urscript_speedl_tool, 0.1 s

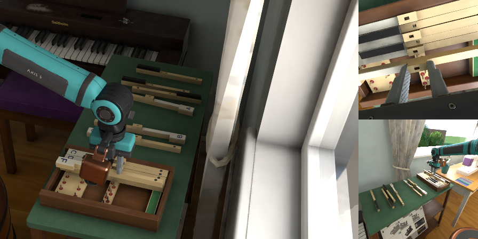R -91 1033 995, 0 100 0, 98 0 -21, 29. Camera 1137, 6 65 76, 100 -9 0

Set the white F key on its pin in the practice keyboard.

speedl(in_tool([0.000, 0.000, 0.020, 0.00, 0.00, 0.00]), a=5)
rq_move(218)
